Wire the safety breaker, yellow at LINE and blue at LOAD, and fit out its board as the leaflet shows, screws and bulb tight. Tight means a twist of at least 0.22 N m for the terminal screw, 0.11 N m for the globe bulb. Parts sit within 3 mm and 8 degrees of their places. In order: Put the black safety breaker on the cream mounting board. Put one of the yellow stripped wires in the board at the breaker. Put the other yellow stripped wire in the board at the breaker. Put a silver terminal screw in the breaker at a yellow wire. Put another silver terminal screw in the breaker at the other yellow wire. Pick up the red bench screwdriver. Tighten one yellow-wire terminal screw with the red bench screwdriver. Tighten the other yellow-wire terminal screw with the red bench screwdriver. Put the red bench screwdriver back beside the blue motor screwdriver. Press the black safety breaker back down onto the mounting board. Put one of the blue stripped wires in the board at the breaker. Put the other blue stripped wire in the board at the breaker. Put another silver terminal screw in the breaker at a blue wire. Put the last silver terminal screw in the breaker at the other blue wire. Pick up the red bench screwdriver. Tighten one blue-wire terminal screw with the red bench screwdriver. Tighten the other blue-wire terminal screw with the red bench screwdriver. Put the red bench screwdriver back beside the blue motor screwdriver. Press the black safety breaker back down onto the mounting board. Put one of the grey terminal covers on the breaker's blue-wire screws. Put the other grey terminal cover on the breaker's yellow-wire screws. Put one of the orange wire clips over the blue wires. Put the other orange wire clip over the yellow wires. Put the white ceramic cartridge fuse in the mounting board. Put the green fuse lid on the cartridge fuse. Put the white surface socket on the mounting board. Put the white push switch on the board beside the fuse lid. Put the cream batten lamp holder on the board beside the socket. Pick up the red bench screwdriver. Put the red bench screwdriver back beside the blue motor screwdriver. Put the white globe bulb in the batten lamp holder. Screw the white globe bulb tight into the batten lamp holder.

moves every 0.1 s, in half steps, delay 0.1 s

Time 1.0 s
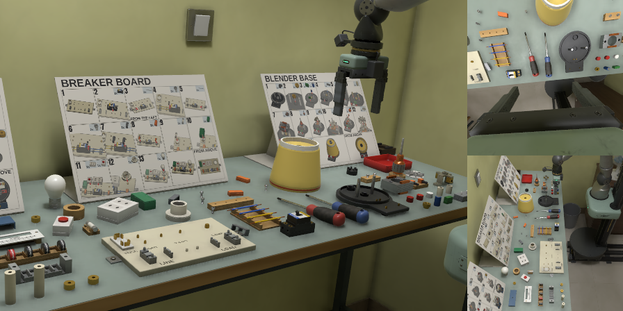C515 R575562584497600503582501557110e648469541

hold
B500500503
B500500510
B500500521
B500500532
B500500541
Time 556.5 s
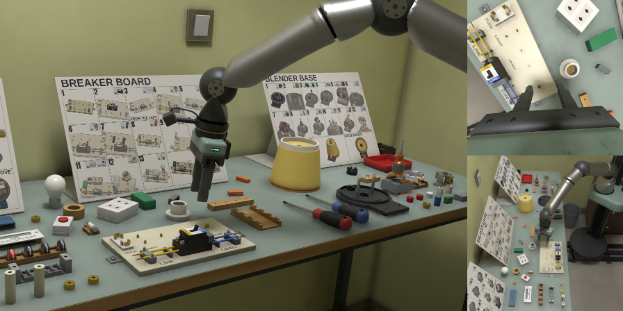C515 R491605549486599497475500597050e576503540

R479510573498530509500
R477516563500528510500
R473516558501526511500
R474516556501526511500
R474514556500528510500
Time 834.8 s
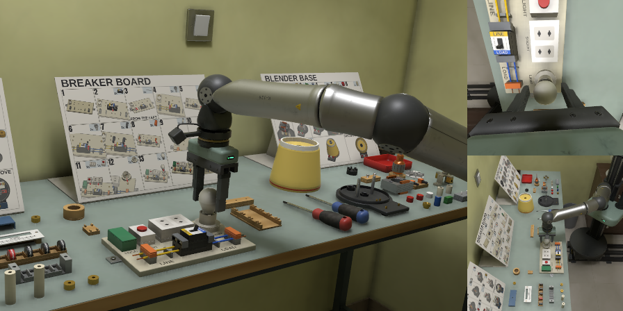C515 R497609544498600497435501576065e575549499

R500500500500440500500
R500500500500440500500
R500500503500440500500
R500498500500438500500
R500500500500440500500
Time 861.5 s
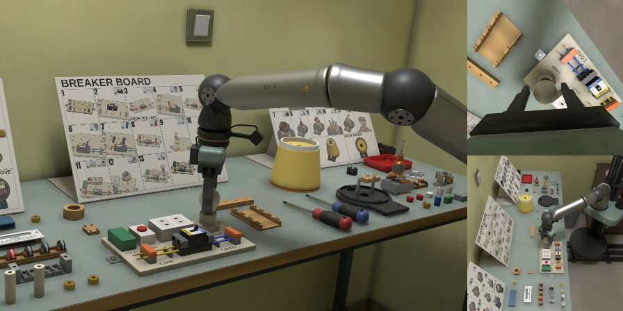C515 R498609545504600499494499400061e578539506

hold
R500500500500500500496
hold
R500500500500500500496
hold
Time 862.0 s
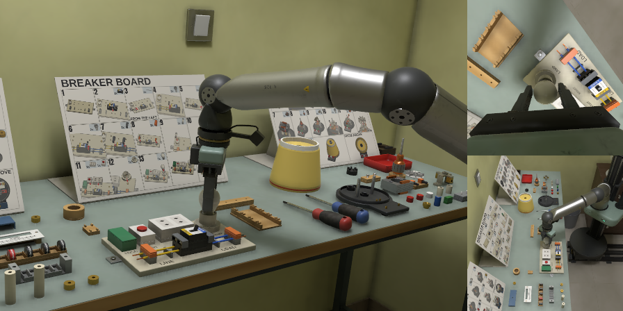C515 R498609545503600500494500400053e578539506

R500500500500500500496
hold
R500500500500500500496
hold
R500500500500500500496
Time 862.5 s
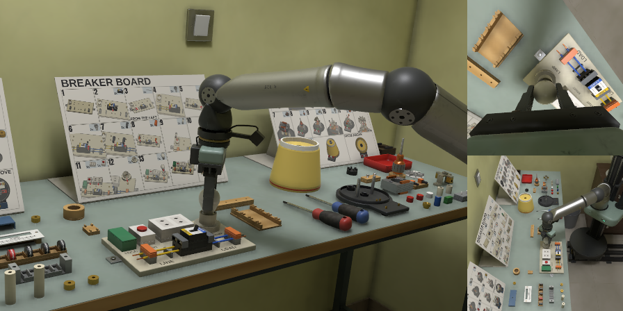C515 R498609545503600500494500400043e578538506

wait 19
R500500500500516500500
R500502500500540500500
R500502500500556500500
R500502500500552500500
R500500500500536500500
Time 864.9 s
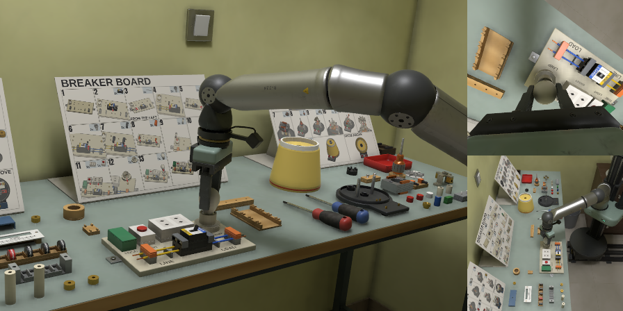C515 R498609545503600499464500407043e578539505

R500500500498526499500
R500500500498522499500
R500500500500520500500
R500500500500520500500
R500500500500522500500
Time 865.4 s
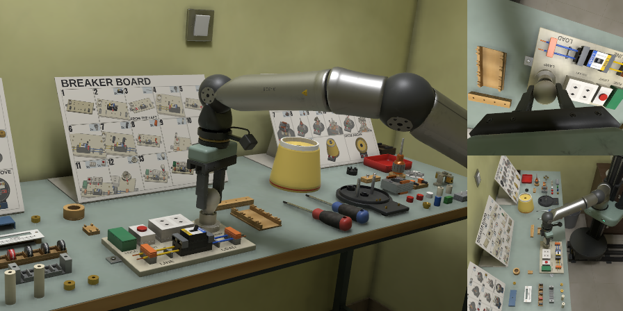C515 R498609545503600498443500418043e577541504

R500500500500522500500
R500500500500520500500
R498500499500516500500
hold
hold
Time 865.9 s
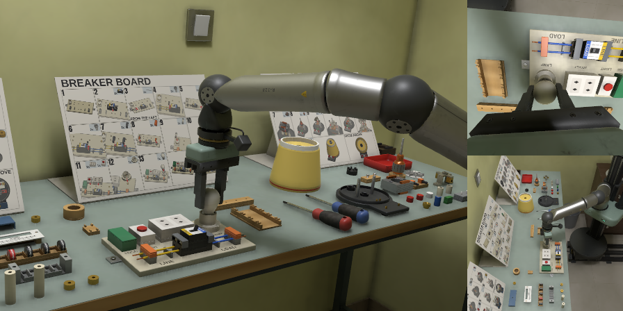C515 R498609545503600497430500429043e577542503

R500500500499500502522
hold
hold
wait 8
R500500500500500500493
hold
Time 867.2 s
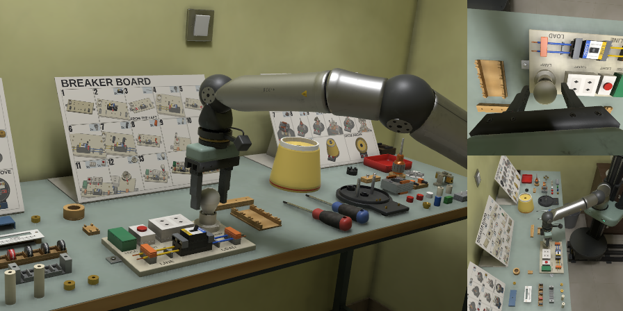C515 R498609545502600497429499429065e577541503

hold
R500502500500500500493
hold
R500500500500500500493
hold
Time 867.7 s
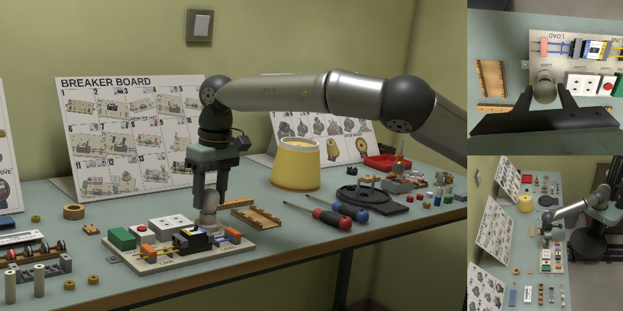C515 R498609545502600497429499429051e577541503

R500498500500500500493
hold
hold
hold
R500500500500500500493
R500500500500500500504
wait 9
R500500500500504500500
R500500500500508500500
R500500500500510500500
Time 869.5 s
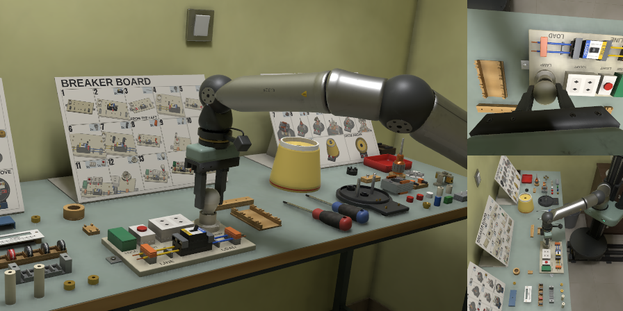C515 R498609545502600497429499429042e577541503

R500500500500512500500
R500500500500512500500
R500498500500510500500
R498498499500510500500
R498498499500510500500
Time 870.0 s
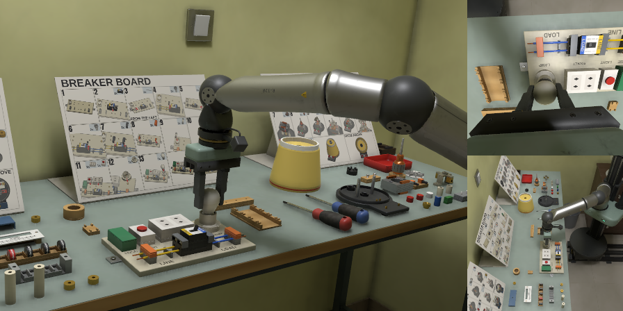C515 R498609545502600497422499437042e577542503

R500498500500510500500
R500498500500510500500
hold
hold
R500498500500502500500
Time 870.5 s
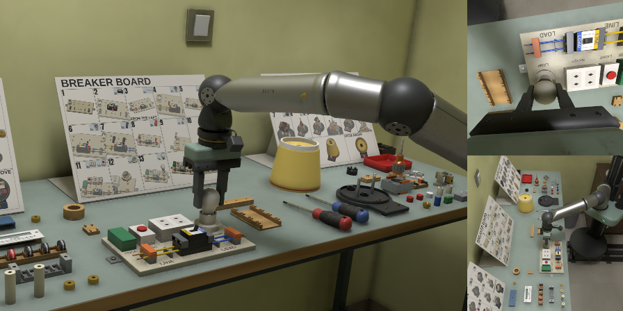C515 R498609545502600497417500444042e577542502

hold
R500498500500502500500
R500498500500506500500
R500498500500510500500
R500498500500512500500
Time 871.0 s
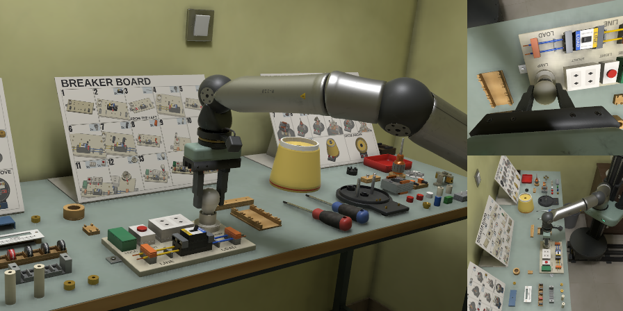C515 R498609545502600497415500447042e577543502

R500498500500510500500
R500498500500510500500
R500498500500512500500
R500500500500510500500
R501500498500510500500
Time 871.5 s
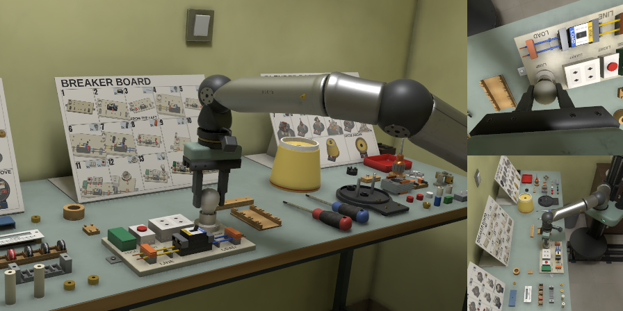C515 R498609544502600496410500456042e576543502

R501498498500510500500
R500498500500508500500
hold
hold
hold
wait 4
